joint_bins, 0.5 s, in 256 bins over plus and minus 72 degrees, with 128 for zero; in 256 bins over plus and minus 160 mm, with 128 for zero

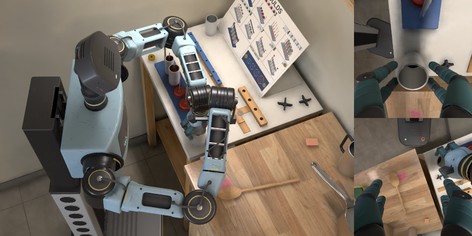R joints 85 17 -65 100 89 -114 -8, 411 -18 251, 0 0 -100, 0 100 0, 112, tips 19 -66 131, 19 66 131, -19 66 131, -19 -66 131. L joints 67 43 -79 123 -107 95 99, 368 112 78, 0 0 -100, 93 36 0, 57, tips 18 37 131, 19 -37 131, -19 -36 131, -19 36 131. Torso joints 756. Base. Camera 271 -752 1550, 1 53 -85, 100 -1 0

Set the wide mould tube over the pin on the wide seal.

128 128 128 128 128 128 128 255 128 128 128 128 128 128 128 128 128 128 128 128 128 128 128 128 128 128 128 111 128 124 128 128 132 128 128 132 128 128 124 128 128 128 128 128
